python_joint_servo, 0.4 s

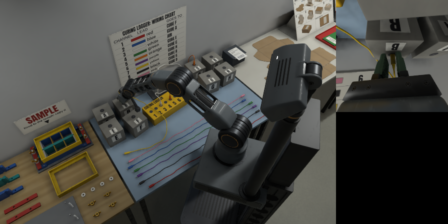R joints 12 53 76 -12 21 17, 693 -154 125, 47 -18 -86, 34 94 -1, 21. Torso joints 549. Base. Camera 79 667 1242, 24 -57 -78, -94 -34 -4
arm.servo_j([0.216, 0.931, 1.321, -0.215, 0.370, 0.303])
arm.gripper.move(0.021)
torso.move(0.549)
base.move(0.000, 0.000, 0.000)

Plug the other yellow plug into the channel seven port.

arm.servo_j([0.209, 0.835, 1.397, -0.210, 0.399, 0.313])
